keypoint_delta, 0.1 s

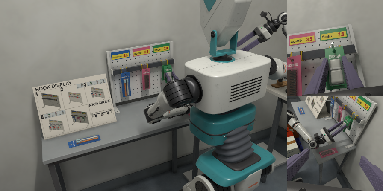R 501 408 1330, -76 63 19, 22 -4 97, 128. L 134 593 1465, -32 -51 80, 93 0 37, 34. Base. Camera 804, -3 45 89, 100 6 0

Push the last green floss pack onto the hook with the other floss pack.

R500500500 L500501500517500507483500493 B500500500
